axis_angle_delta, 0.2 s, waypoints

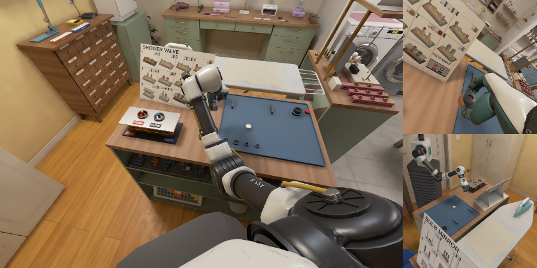R 565 -332 152, 0 0 -100, 66 -76 0, 34, tips 15 22 124, 24 71 125, 5 71 125, -10 42 56, -22 41 51. Base. Head -25 50. Camera 67 -36 643, 57 -27 -77, -42 -91 0

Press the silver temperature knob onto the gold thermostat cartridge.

position: 0.0 0.0 0.0; rotation: 0.39 -0.92 0.08 0.1; gripper: 1.9; thumb: 0.3 3.1 -1.0; index: -0.2 -1.4 -0.4; middle: 0.0 -1.7 -0.6; ring: 0.0 0.0 0.0; little: 0.1 -0.1 0.1
base: 0.4 0.6 6.9
head: 0.1 0.0
